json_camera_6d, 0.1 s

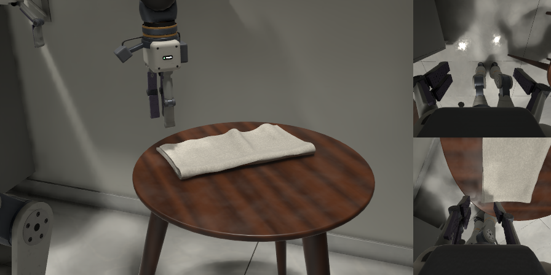R -82 -48 908, 2 91 41, 36 38 -85, 49. L -417 -201 1009, 2 91 41, 94 12 -31, 120. Camera 874, -2 -91 -41
{"right": {"position": [-0.082, -0.048, 0.908], "rotation": [0.934, -0.162, 0.319, 0.358, 0.376, -0.855], "gripper": 0.049}, "left": {"position": [-0.417, -0.201, 1.009], "rotation": [0.335, -0.391, 0.857, 0.942, 0.121, -0.313], "gripper": 0.120}}

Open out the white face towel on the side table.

{"right": {"position": [-0.077, -0.033, 0.910], "rotation": [0.934, -0.161, 0.320, 0.357, 0.350, -0.866], "gripper": 0.049}, "left": {"position": [-0.417, -0.201, 1.009], "rotation": [0.335, -0.391, 0.857, 0.942, 0.121, -0.313], "gripper": 0.120}}
